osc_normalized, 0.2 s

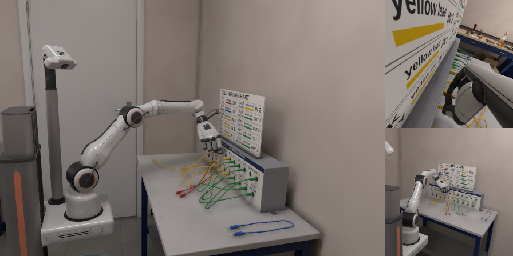R 766 45 128, 30 -5 -95, -15 -99 0, 0, tips 24 54 154, 26 78 157, 9 64 89, -14 62 79, -32 59 72. Base. Camera 66 -1282 573, 37 91 -20, 93 -37 4

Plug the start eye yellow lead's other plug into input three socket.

[0.019, -0.002, 0.003, 0.008, -0.011, -0.006, 1.00, 0.000, 0.000, 0.000, 0.000, 0.000, 0.000, 0.000, 0.000, 0.000, 0.000, 0.000, 0.000, 0.000, 0.000, 0.000, 0.000, 0.000, 0.000]
